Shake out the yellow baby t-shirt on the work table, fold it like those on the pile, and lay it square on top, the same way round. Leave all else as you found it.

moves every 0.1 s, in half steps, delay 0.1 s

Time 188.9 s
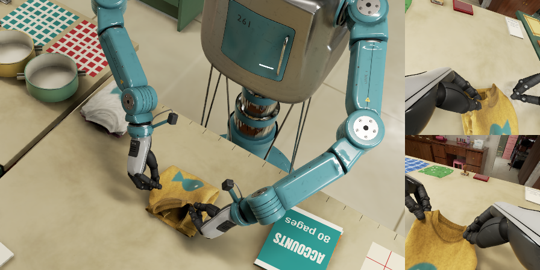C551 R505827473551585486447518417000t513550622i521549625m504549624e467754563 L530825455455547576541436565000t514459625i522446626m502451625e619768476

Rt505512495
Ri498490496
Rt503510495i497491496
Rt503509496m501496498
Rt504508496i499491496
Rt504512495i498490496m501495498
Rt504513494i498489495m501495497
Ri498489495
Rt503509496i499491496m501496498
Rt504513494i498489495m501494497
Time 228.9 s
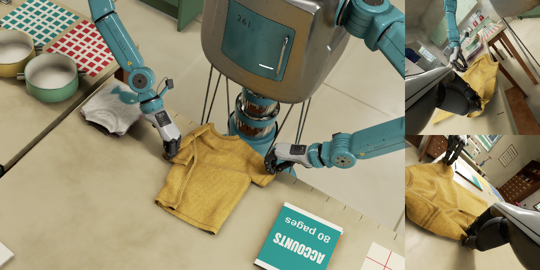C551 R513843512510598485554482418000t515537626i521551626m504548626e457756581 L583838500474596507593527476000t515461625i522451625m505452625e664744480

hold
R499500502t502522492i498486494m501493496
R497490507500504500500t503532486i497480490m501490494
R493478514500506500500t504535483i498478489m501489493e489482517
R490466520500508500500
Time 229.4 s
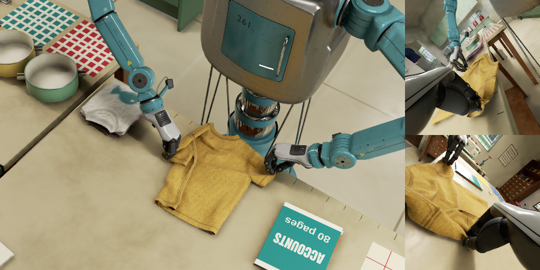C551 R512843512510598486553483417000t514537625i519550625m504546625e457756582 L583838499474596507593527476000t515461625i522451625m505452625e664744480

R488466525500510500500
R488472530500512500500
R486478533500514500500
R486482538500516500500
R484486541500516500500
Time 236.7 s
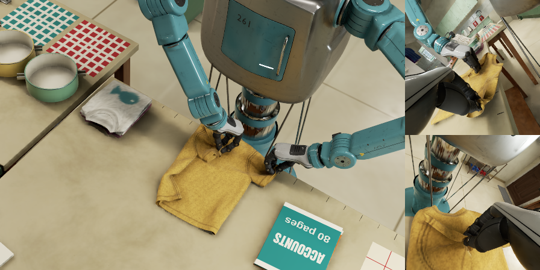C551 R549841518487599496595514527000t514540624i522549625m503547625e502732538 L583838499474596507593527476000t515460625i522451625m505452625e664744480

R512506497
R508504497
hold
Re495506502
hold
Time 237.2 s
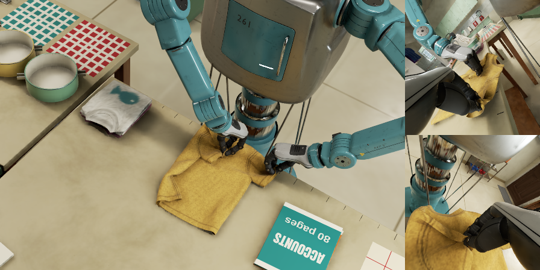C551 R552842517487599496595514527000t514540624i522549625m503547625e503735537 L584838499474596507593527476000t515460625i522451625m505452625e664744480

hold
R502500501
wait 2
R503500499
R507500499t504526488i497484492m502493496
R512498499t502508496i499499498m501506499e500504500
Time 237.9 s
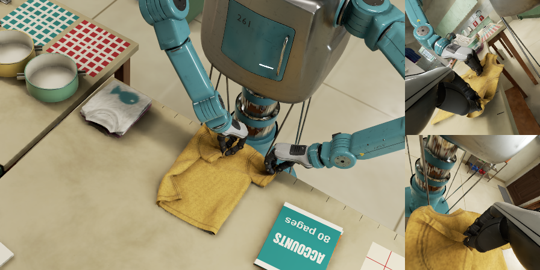C551 R552842517487599496595514527000t514540624i522549625m503547625e502735537 L583838499474596507593527476000t515460625i522451625m505452625e664744480

R513498500t501491500i500515501m500517501e501510498
R516498499t501486501i499516500m499515500e503506499
R519494498t501483501i499517499m500515500e508502497
R518490500t500491501i499508500m500507500e508498497
R517486502t500498500i500502500e505494498
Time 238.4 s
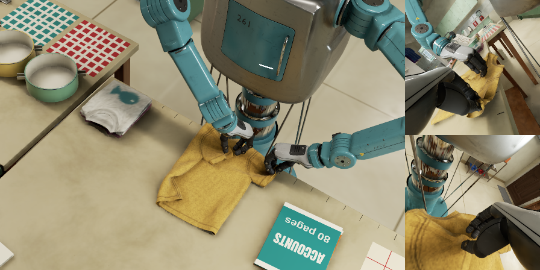C551 R556841517487599496595514527022t515528624i521565625m504564625e503736537 L583838499474596507593527476000t515460625i522451625m505452625e664744480

R513478500e500488500
R512470497e495486502
R505464498e487484505
R503464499e484484506
R501478498
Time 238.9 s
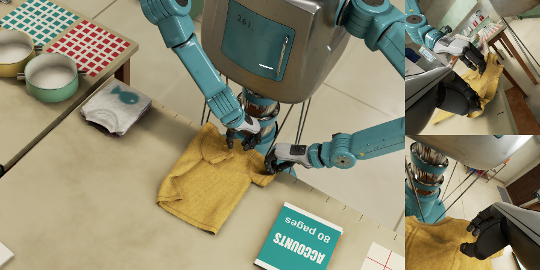C551 R559836517487599496595514527027t515526624i521568625m504568625e503733537 L583838499474596507593527476000t515460625i522451625m505452625e664744480

R500492500
hold
hold
hold
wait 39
Le508506506
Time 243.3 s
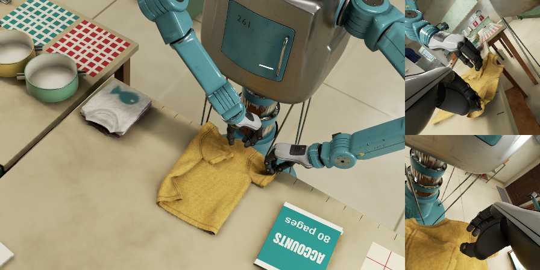C551 R559832517487599496595514527027t515526624i521567625m504568625e501731538 L583838499474596507593527476000t515460625i522451625m505452625e664744480

hold
Le512508508
R498500499
R487492498502506496500e476502508 L500498500
R474482499501512494500e451502518 L498494499
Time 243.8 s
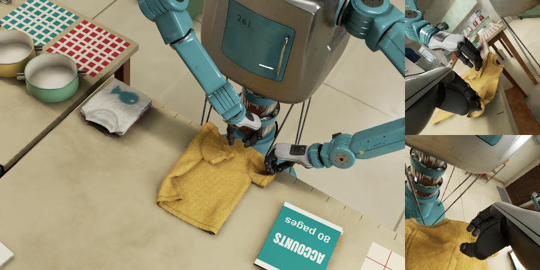C551 R559832517487599496595514527027t515526624i521567625m504568625e501731538 L584838499474596507593527476000t515460625i522451625m505452625e666746482

R461474499502516492500e436502527 L497492501498502499500
R455470496502518492500e431502533 L495490502499502497500
R453472491503520490500e431506537 L495488502500502496500
R455474487501520489500e434514539 L495486502
R457480484501520489500e441520538 L492484503498502495500
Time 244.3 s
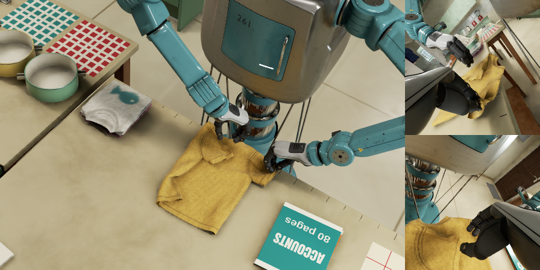C551 R550826516494600499599506513027t515526624i521567625m504568625e486732545 L583836500475597507593525475000t515460625i522451625m505452625e665744481

R460486483503520490500e452524535 L489480504498502495500
R468492482501516494500e467516526 L488480503498502495500
R476496486500514496500 L488482507498502495500
R481498489500512496500 L491484509498502495500
R478498485500512496500 L489482508498504495500e496494498
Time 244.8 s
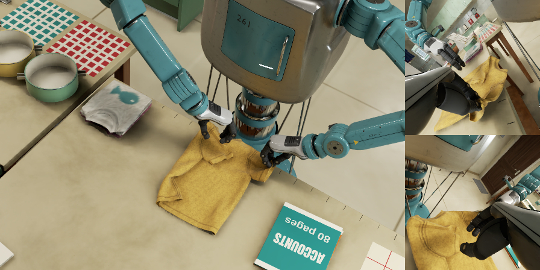C551 R541822511501600500600499497027t515526624i521567625m504568625e475737553 L580831501480598506594521473000t515460625i522451625m505452625e663740479

R470498479500518496500 L480480510499506493500e496506498
R464498474498522495500 L470476516498506490500e493516497
R459498469498524495500 L466476519498506490500e491522496
R458498467498524495500 L464478518495504491500
R458498462498524495500 L464482520495504491500
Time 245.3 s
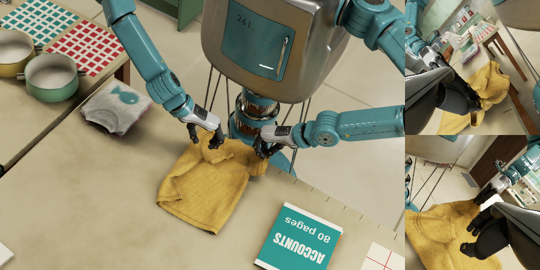C551 R533821506506600498598494480027t515526624i521567625m504568625e470738557 L575825504487599505594513469000t515460625i522451625m505452625e661742478

R461498461499522493500 L463486522497504492500
R468498460498522495500 L461490521497504492500
R475500459497522496500 L459492520495504491500
R477504460499520497500 L457494519495506491500
R477508460499518497500 L455498518496506489500
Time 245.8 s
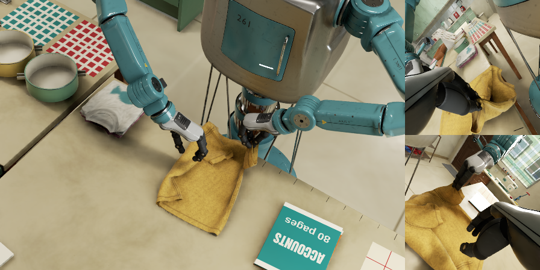C551 R524821495510599495591489460027t515526624i521567625m504568625e468742560 L565822509496600501594504465000t515460625i522451625m505452625e650745474

R478510458499518497500 L455502518498504490500
R482512455496518498500 L456506521497504492500
R484516455496518498500 L459510520495504491500
R485518457498518499500 L462516519495506491500
R488514465498514499500 L463520517495506491500
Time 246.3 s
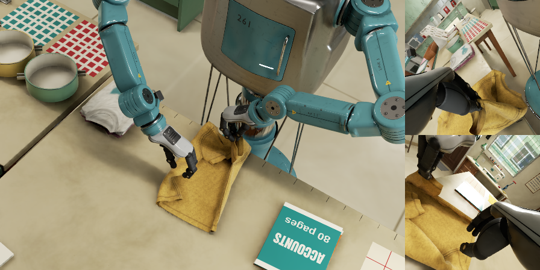C551 R519823485511599493584487447027t515526624i521567625m504568625e471746557 L555823514504600499592496461000t515460625i522451625m505452625e631747470

R492508476498508499500 L465524517495506491500
R496504489500504500500 L468526516495504491500
R499502497 L471528515495504491500
L474528512495504493500
L477530511495506493500
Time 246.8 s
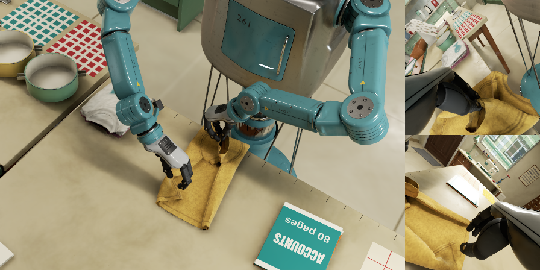C551 R517826478511599492579486440027t515526624i521567625m504568625e474749555 L545829518513599494589485457000t515460625i522451625m505452625e614750471

L478532509495506491500
L482532509495504491500
L489528508496502494500
L496520505497502496500
hold
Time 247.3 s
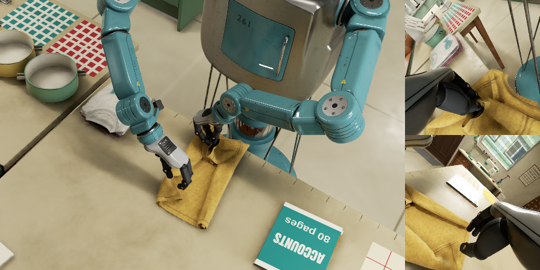C551 R517826478511599492579486440027t515526624i521567625m504568625e474749555 L540837520520597490586477454000t515460625i522451625m505452625e603754475

L500502500
hold
hold
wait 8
L495502502497500492500
L491502505494498486500
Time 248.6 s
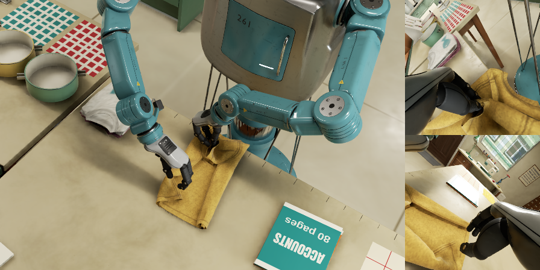C551 R517826478511599492579486440027t515526624i521567625m504568625e474749555 L540839521521597489586476454000t515460625i522451625m505452625e603755475

L486504506490494480500
L484504506489492477500
L483506507487494476500
L484506506487494476500e437492534
L484506506488494474500
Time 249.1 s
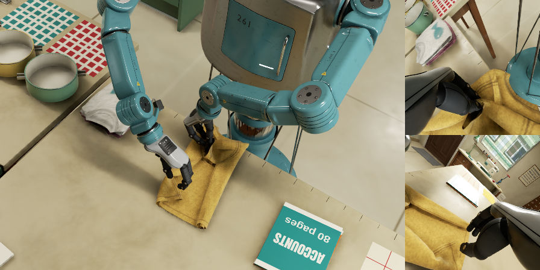C551 R517826478511599492579486440027t515526624i521567625m504568625e474749555 L537840522541589481581455461000t515460625i522451625m505452625e590754480

L483506507488494474500
L486506506490494480500
L492504503493496488500e478514523
L497500501496498494500
hold
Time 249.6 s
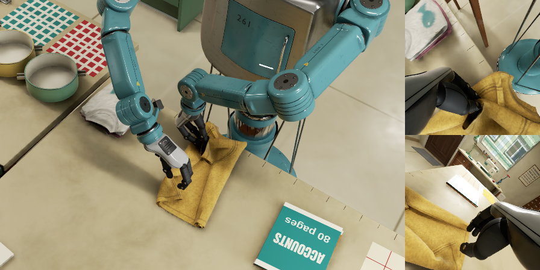C551 R517826478511599492579486440027t515526624i521567625m504568625e474749555 L535841523557579477573439470000t515460625i522451625m505452625e578754489

hold
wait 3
L499498502
L496496503t504473487i497516492m500505496e504510500
L494494504t502492495i499499498m499493499e504516500
L493494505t500510499i499488500m499483501e501514503
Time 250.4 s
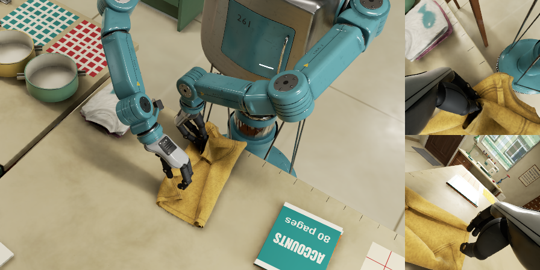C551 R517826478511599492579486440027t515526624i521567625m504568625e474749555 L534840523557579477573438470000t515459625i522451625m505451624e578755489

L489492508t500515500i500482500m499484501e497510505
L486490511t501517501i499483500m500487501e496510509
L484488510t500508500i500491500m500495500e493510510
L482482509t500502500i499498500e494508508
L486476506t500499500i500501500e497508505
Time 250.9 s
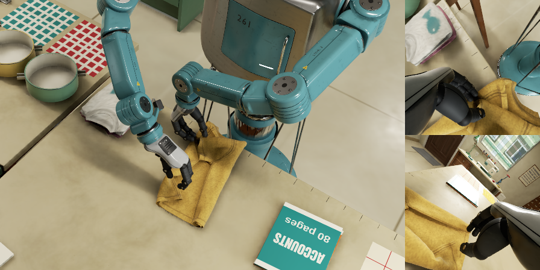C551 R517826478511599492579486440027t515526624i521567625m504568625e474749555 L531837525557579477573438470027t515474624i521432625m504433625e577759491

L491468505e504508502
L496464503i500501500e507510499
L498466499e508510497
L500480500e505506498
hold
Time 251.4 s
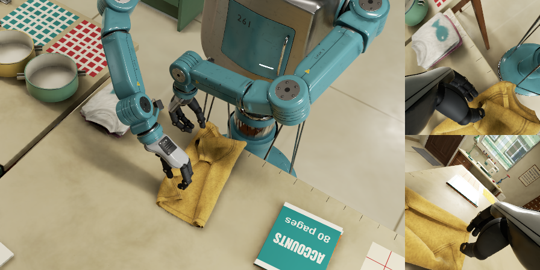C551 R517826478511599492579486440027t515526624i521567625m504568625e474749555 L529829526557579477573439470026t515474624i521433625m504433625e578761491

L500498500
hold
Rt500503500i500498500m500497500 L501498498t500501500i500499500m500499500
R500504500t500505499m500498499 L512492490503500508500
R499508502501498503500t501511498i500494499m500497499 L524482478507500517500
R499514502503498504500t500501500i500499500m500499500 L534472463510500525500
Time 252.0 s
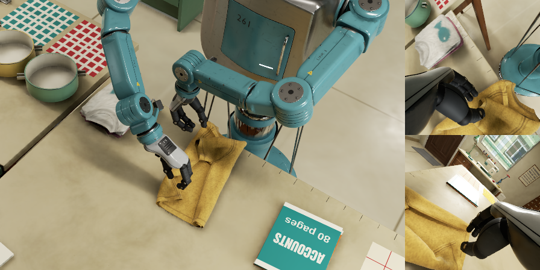C551 R517826478511599492579486440023t515529624i521566625m504566625e474749555 L530828526555580477574440469027t515474624i521432625m504432625e580761490

R497516501503498504500t500505499i500497499m500498500 L538468454512500530500
R497518501505498504500t499495501i500501501m500500501 L540472446512500530500
R497518501504498506500 L541482442513500528500
R499520502504498506500 L543492434512500526500
R500520500503498504500 L543498425511500523500
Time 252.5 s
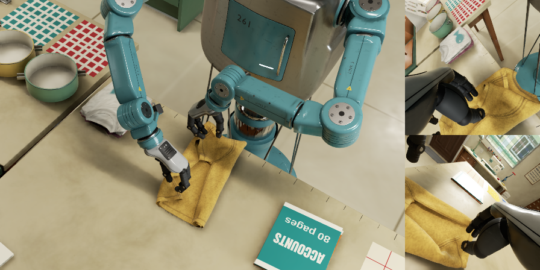C551 R516831479507600495581491441020t515530624i521564626m504565626e476751553 L540821512530594487587467464027t515475624i521432625m504432625e606759475

R500518500503498504500 L541500415511500523500
R502518501503498504500 L537500409511500523500
R502518501504496506500 L531498408510500525500
R500518500 L526496410510500525500
R498518499503498504500 L514498411509500522500
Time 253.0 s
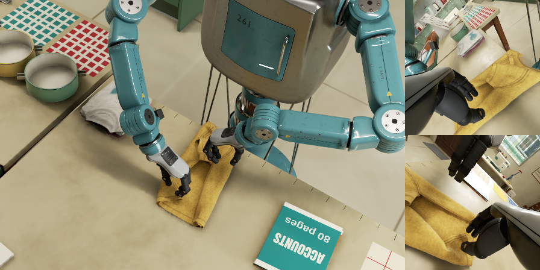C551 R516836479503600498582496443021t515529624i521564626m504565626e479753551 L549821490508600497592491462027t515475624i521432625m504432625e634759473

R500518500 L503504415508500520500
R500518500 L491510418507500517500
R497518501 L484518419506500516500e484516501
R499520502 L478526418505500513500
R499520502 L477528420505500513500
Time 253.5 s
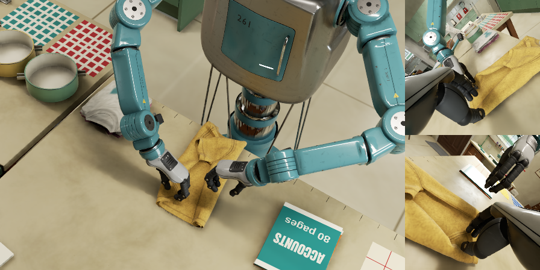C551 R516841479502600499583498444021t515529624i521564626m504565626e482756550 L547823468491600504592509462027t515475624i521432625m504432625e639762475

R498514499 L479524439504500511500
R500510500 L482518460503500508500
L487510480500500504500
hold
hold
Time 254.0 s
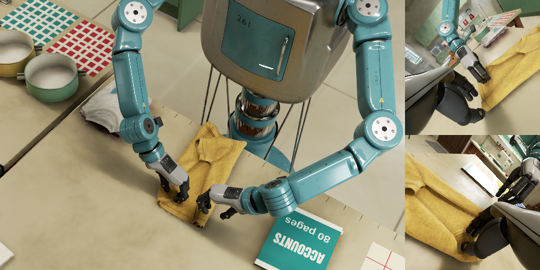C551 R516843479502600499583498444021t515529624i521564626m504565626e483759551 L542828456484598507591517462027t515475624i521432625m504432625e630768476

Ri500501499m500500499
Rt500503500i500496499m500496499
R501502498t500505500i500495500m500495500
R503502499t500505500i500496500
Rt500505500i500496500m500496500
Rt500505500i500495500m500495500
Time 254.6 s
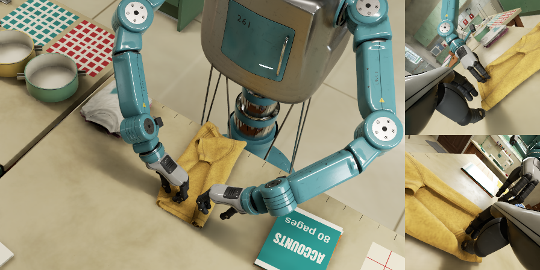C551 R516843479502600499583498444015t515532624i521561625m504561625e483759550 L542828456484599507591517463027t515475624i521432625m504432625e630768476

R500504500t500505500m500495500
Rt500506500i500495500m500495500
Rt500506500i500494500m500495500
Rt500507500i500494500m500495500
Rt500508499i500493499m500494500
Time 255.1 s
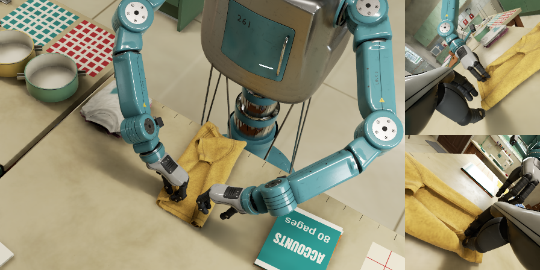C551 R516843479502600499583498444002t515537625i521554626m504554626e483759550 L542828456484599507591517463027t515475624i521432625m504432625e630768476

Rt500504499i500494498m500494499
Rt501509497i499494498m500497498
Rt501514496i499493498m501496498
Rt501517495i499493497m501495497
Rt502519494i499491496
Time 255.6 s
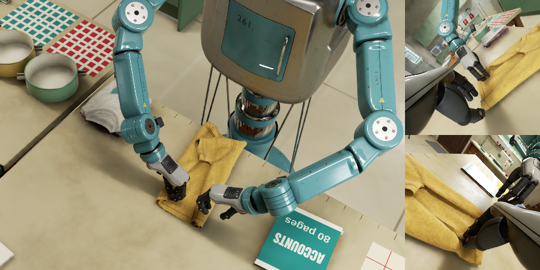C551 R516843479502600499583498444000t515537626i522549625m504551626e483759550 L542828456484599507591517463027t515475624i521432625m504432625e630768476

R498500499500504500500t502526491i498486494m500492496
R496494498500508500500t503532487i497482492m500490495
R497488496500512500500t504531486
R497484496500514500500i499482491
R495480496500516500500
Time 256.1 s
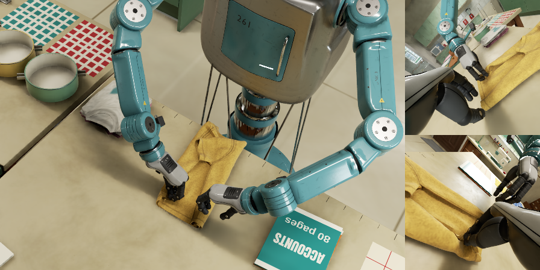C551 R516842479502600499580498440000t513542625i520544623m502550626e482757550 L542828456484599507591517463027t515475624i521432625m504432625e630768476

R495480496500514500500
R495482496500512500500t506529487
R497488496500510500500
hold
R500498500
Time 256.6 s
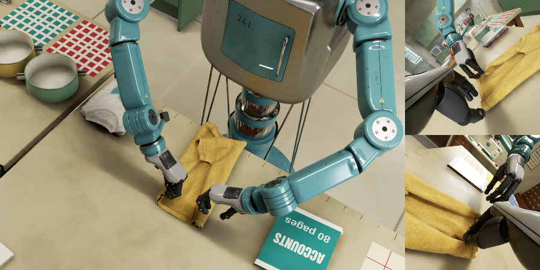C551 R515838477501600498572498430000t512542625i520545623m502551626e480751550 L542828456484599507591517463027t515475624i521432625m504432625e630768476

hold
hold
R500500496500508500500
R498500490500516500500
R495500487500522500500
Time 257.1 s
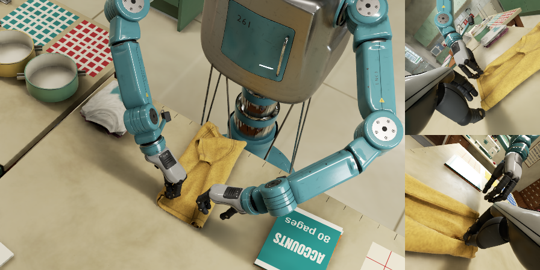C551 R515837477501600498569498427000t512543625i520545623m502551626e480750550 L542828456484599507591517463027t515475624i521432625m504432625e630768476

R494502484500528500500
R497502483500530500500
R499504484500530500500
R501510485500530500500
R500514487500530500500
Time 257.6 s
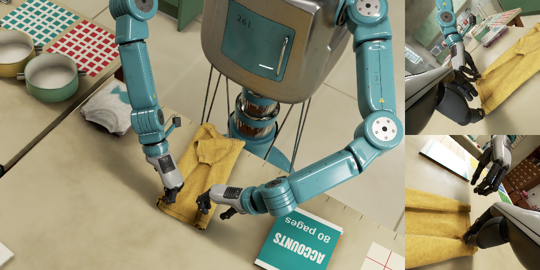C551 R514838473501600498551498414000t512543625i520545623m502551626e484745546 L542828456484599507591517463027t515475624i521432625m504432625e630768476

R499516488500524500500
R500514491500516500500
R500508496500508500500
hold
R500500500
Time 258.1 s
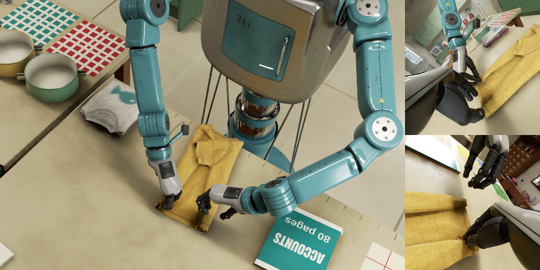C551 R514841471502600498534498406000t512543625i520545623m502551626e491743542 L542828456484599507591517463027t515475624i521432625m504432625e630768476

hold
hold
R500500500t506527488i499487494
R500498500t505517493i500495498m502496497
R498494499t504498498i501511501m501507499
R498490499t503484500i501520503m501514500
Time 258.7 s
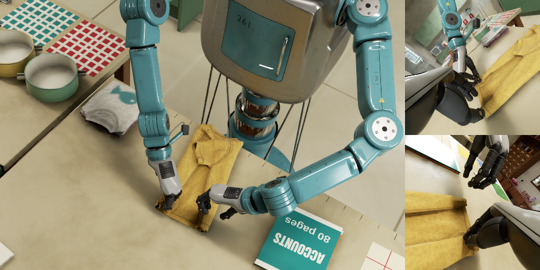C551 R514841471501600498534498406000t512543625i521545624m502552626e491743542 L542828456484599507591517463027t515475624i521432625m504432625e630768476

R500486500t503481501i500520502m501516500
R500484500t502484501i500515500m502511500e492490503
R499486502498494499500t501494500e478498514
R497490505495486496500m501501500
R494494508494476495500
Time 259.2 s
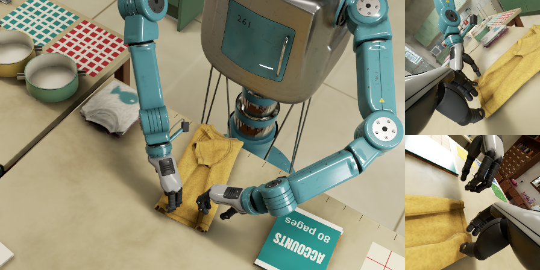C551 R514838470501600498536497407028t515525625i521567625m504569625e489741543 L542828456484598507591517463027t515475624i521432625m504432625e630768476

R489492508492470494500
R487492509492470494500
R486492506492470494500
R488492507492468494500
R489492508493468492500
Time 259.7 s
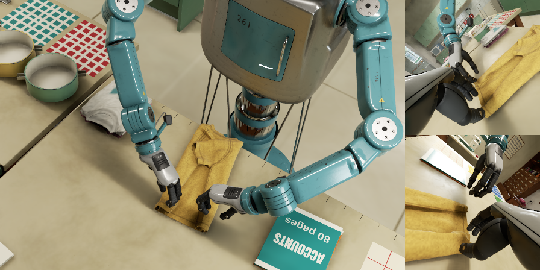C551 R512836472508599492557489419029t516525624i521568625m505569625e476755554 L542828456484599507591517463027t515475624i521432625m504432625e630768476

R491492509493468492500
R494492508490468493500
R494492508490470493500
R492492507492470494500
R493494505494476495500
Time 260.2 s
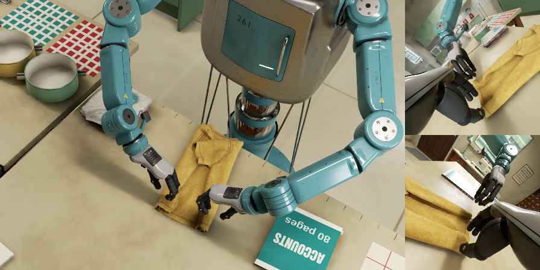C551 R509833474517598488577479439029t516525624i521569625m505569625e477765558 L542828456484599507591517463027t515475624i521432625m504432625e630768476

R496496503495484496500
R497498501498492499500
R500500500500496500500
hold
hold
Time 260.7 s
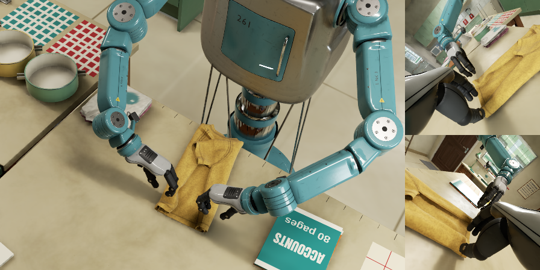C551 R509832475521597487584475451029t516525624i521569625m505569625e480766556 L542828456484599507591517463027t515475624i521432625m504432625e630768476

R501504494497498505500t500502500i500498500m500498500 L496510500497500501500t500499500i500501500m500501500
R501510489496494509500t500505499m500499500 L489518499496498503500t500496500
R500516487494492513500t499501500i500499500m500498500 L486526497495496502500t500499500
R502520487494490517500 L485532499493496501500t500496499i500502500m500501500
R503522490494490517500 L488536503493496501500t500501500i500500501
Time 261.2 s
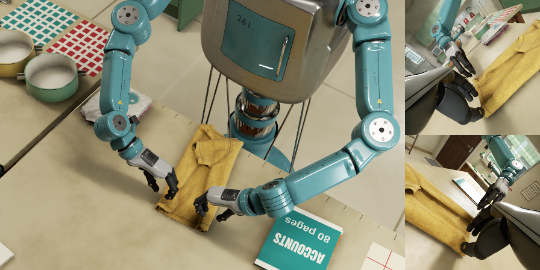C551 R508834473517598485587478455024t515528624i521567625m505568625e483766554 L540831456483598504591517463024t515472624i521433625m504433625e628769476

R502524492493492514500 L492536503494498504500
R501530494496496509500 L497536501496498503500
R498532495 L497536501
R499526497 L497530501
R499520502 L497522501
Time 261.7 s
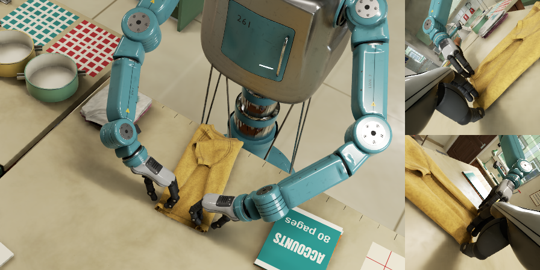C551 R508841471508598482591486461025t515527624i521567625m505567625e490769550 L538841456481598500592517465025t515473624i521433626m504433625e626774479

hold
R499504502 L500504500
hold
Rt501499500
R500504500t501502500i500498500m500497500 L500502500t500498500i500505499m500502500
R503506499t501504500i500496500m500495500 L498502499t500496500i500507499m500505500
